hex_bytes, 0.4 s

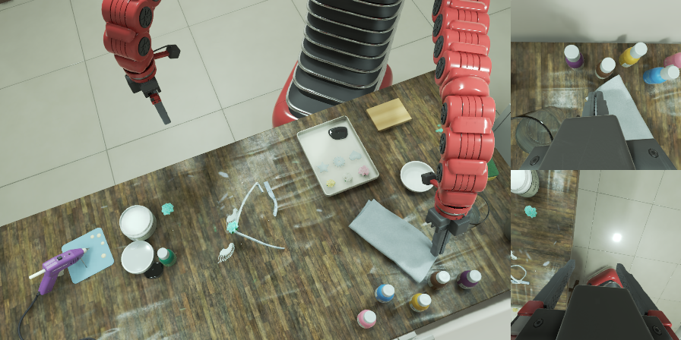R -307 875 601, 0 100 0, -43 0 90, 80. L 342 970 246, 3 92 -38, -91 -13 -38, 3. Camera 1021, -7 90 43, 100 7 0

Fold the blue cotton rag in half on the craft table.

8008008008008008000007E37DA8418097FC802F62
